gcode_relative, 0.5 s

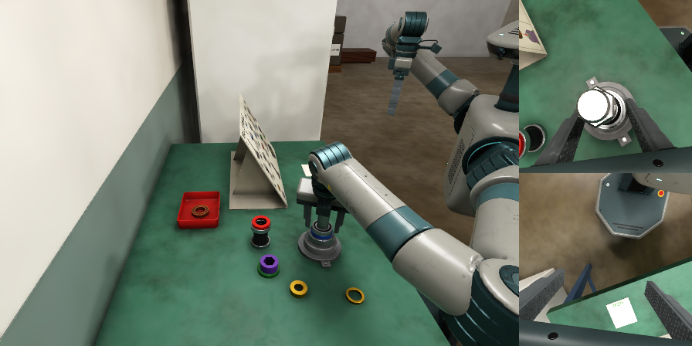R 339 -155 273, 0 0 -100, 0 100 0, 128. L 431 358 86, 6 -38 -92, -99 -14 0, 64. Base. Camera 321 998 616, 36 -78 -51, -90 -43 1

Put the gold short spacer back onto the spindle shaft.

T2 G91 G1 X-0.4 Y-1.1 Z93.7
